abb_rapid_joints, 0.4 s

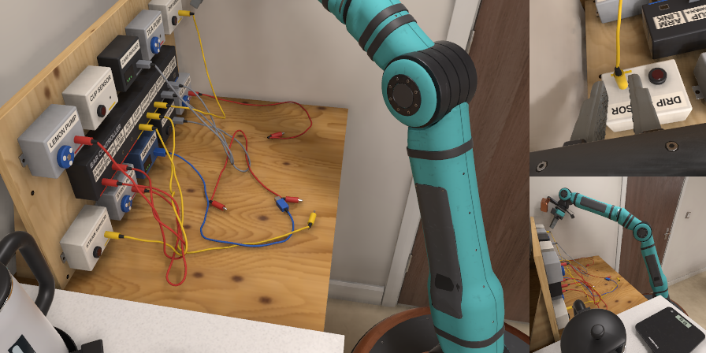R joints 65 20 58 22 78 -43, 505 -741 305, 50 -19 -84, 36 93 0, 22. Camera 555 428 738, -13 -75 -65, -98 18 -1
MoveAbsJ [64.5,19.8,57.5,22.1,78.5,-43.5], vmax, fine, tool0;
g_MoveTo 21.8;

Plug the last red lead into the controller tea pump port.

MoveAbsJ [64.4,16.0,62.6,21.4,81.6,-47.7], vmax, fine, tool0;
g_MoveTo 21.3;
